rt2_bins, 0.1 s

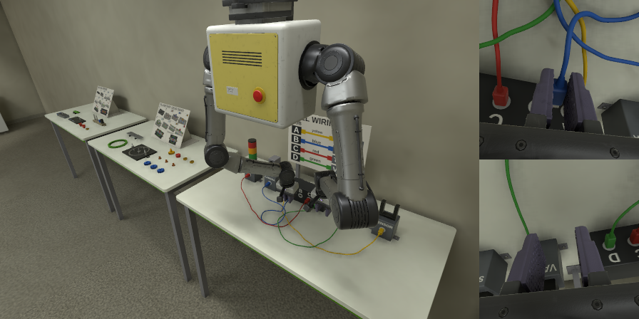R 199 -154 129, 20 6 -98, -4 100 5, 34. L 238 50 71, 21 2 -98, -10 99 0, 15. Base. Camera -674 -573 876, 61 64 -47, 70 -72 -6

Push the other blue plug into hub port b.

0 128 127 128 127 128 128 163 134 125 124 128 130 122 255 128 128 128
